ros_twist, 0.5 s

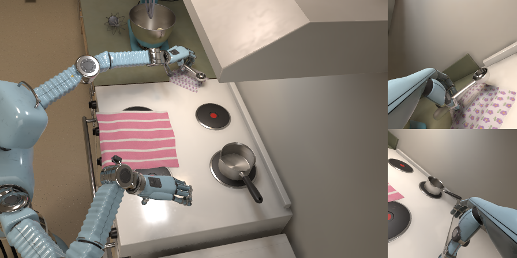R 551 -201 1061, 0 0 -100, 100 0 0, 108, tips 16 23 126, 25 155 127, 7 155 127, -11 156 122, -28 156 103. L 822 529 970, 23 14 -96, -84 -48 -27, 20, tips 16 -71 128, 25 -108 127, 6 -109 127, -11 -108 123, -28 -106 106. Camera 283 -840 2183, 29 60 -74, 95 -26 16

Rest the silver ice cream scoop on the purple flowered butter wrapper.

right_twist: {linear: {x: 0.000, y: 0.001, z: 0.000}, angular: {x: 0.00, y: 0.00, z: 0.00}}
right_gripper: {position: 0.108}
right_thumb: {thumb_x: 0.000, thumb_y: 0.000, thumb_z: 0.000}
right_index: {index_x: 0.000, index_y: 0.000, index_z: 0.000}
right_middle: {middle_x: 0.000, middle_y: 0.000, middle_z: 0.000}
right_ring: {ring_x: 0.000, ring_y: 0.000, ring_z: 0.000}
right_little: {little_x: 0.000, little_y: 0.000, little_z: 0.000}
left_twist: {linear: {x: -0.002, y: 0.002, z: -0.018}, angular: {x: 0.00, y: 0.00, z: 0.00}}
left_gripper: {position: 0.006}
left_thumb: {thumb_x: 0.000, thumb_y: 0.000, thumb_z: 0.000}
left_index: {index_x: 0.000, index_y: 0.000, index_z: 0.000}
left_middle: {middle_x: 0.000, middle_y: 0.000, middle_z: 0.000}
left_ring: {ring_x: 0.000, ring_y: 0.000, ring_z: 0.000}
left_little: {little_x: 0.000, little_y: 0.000, little_z: 0.000}
